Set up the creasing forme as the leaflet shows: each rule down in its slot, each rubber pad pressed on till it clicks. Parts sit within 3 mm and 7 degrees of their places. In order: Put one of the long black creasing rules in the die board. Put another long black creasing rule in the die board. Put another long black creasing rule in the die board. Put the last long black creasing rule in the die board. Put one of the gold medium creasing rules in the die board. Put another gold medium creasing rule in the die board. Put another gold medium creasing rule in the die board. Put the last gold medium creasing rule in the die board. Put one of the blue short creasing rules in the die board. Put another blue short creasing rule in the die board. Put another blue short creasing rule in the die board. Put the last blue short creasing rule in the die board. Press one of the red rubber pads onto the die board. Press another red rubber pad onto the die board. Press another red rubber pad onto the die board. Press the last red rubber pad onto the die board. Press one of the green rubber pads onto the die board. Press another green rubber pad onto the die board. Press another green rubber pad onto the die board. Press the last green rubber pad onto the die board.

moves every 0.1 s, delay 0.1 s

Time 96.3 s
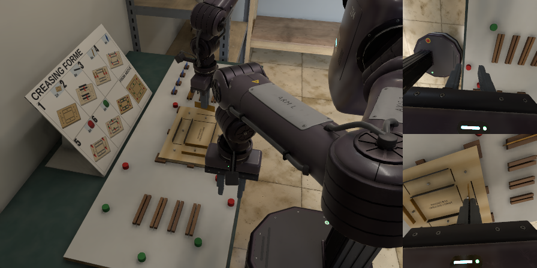C542 R501660461500600500540500592001e544558512 L513647365501600501403501524032e539558300

R503505491500491500500
R502504493499494500500
R501505497
R501506500
R501505501500500501500
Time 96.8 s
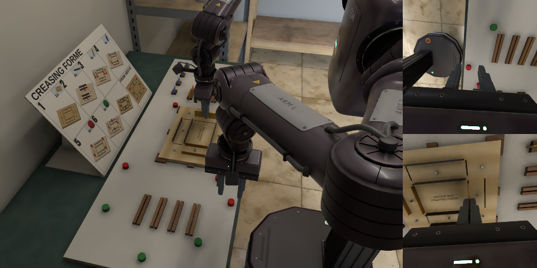C542 R501663455500600500525500597001e542559507 L513647365501600501403501524032e539559300

R501504501
R501503500
R501502500
R501502501
R501502501
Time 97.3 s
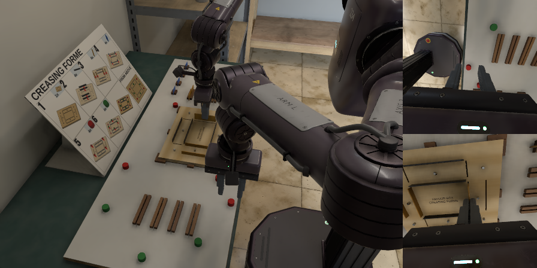C542 R501666455500600500525500597001e541560507 L513647365501600501403501524032e539559300

hold
hold
hold
R500500500
R500501500500499500500
hold
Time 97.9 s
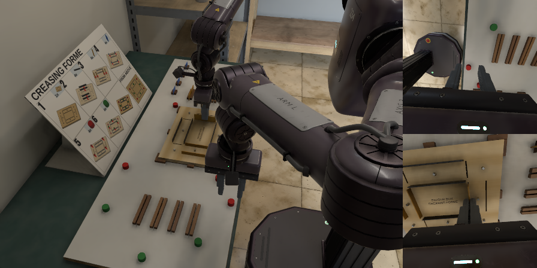C542 R501667455500600500525500597001e541561507 L513647365501600501403501524032e539559300

hold
R501500501
R501501500
R501502500
R501502501
